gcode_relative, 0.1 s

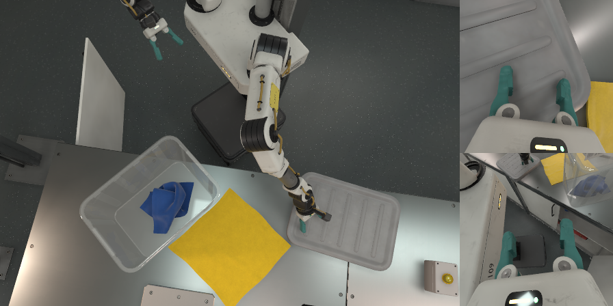R 283 -60 326, -6 83 -56, 100 9 3, 72. L 195 679 34, 0 62 -79, 100 1 0, 72. Camera 498 538 1296, -17 -20 -97, -80 59 2

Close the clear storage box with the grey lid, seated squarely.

T1 G91 G1 X-0.4 Y0.3 Z0.1
T2 G91 G1 X-9.9 Y-5.1 Z0.5 A0.2 B0.1 C-2.6 S72.0
